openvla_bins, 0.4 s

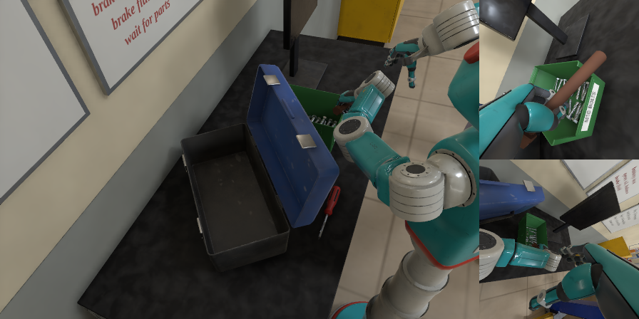R 326 -175 729, 9 64 77, -34 -70 62, 63, tips 10 -8 81, 14 69 82, 3 70 83, -8 70 80, -19 69 68. L 324 -146 1074, 6 65 76, 62 57 -54, 0, tips 12 -36 77, 15 -38 82, 3 -30 78, -8 -30 79, -18 -38 72. Camera 1902, -9 -64 -77

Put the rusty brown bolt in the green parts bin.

127 128 128 128 128 128 255 128 128 128 128 128 128 128 128 128 128 128 128 128 128 128 79 104 138 132 157 169 0 128 128 128 128 129 127 128 128 128 128 128 128 129 129 128
